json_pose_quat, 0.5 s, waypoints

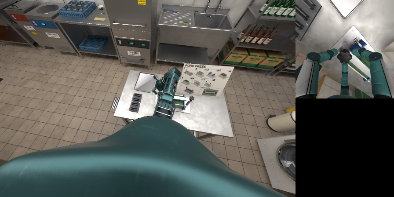R 557 -14 142, 0 1 -100, 25 -97 -1, 45, tips 0 -30 153, 27 16 152, -27 16 153. Base. Camera 94 11 865, 47 8 -88, 17 -99 0
{"arm": {"position": [0.557, -0.014, 0.142], "rotation": [0.004, -0.992, -0.128, 0.002], "gripper": 0.045, "thumb": [0.000, -0.030, 0.153], "index": [0.027, 0.016, 0.152], "middle": [-0.027, 0.016, 0.153]}, "base": [0.000, 0.000, 0.000]}

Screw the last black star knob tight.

{"arm": {"position": [0.557, -0.015, 0.142], "rotation": [0.002, -0.993, -0.116, 0.002], "gripper": 0.023, "thumb": [0.000, -0.025, 0.152], "index": [0.021, 0.012, 0.152], "middle": [-0.022, 0.013, 0.152]}}
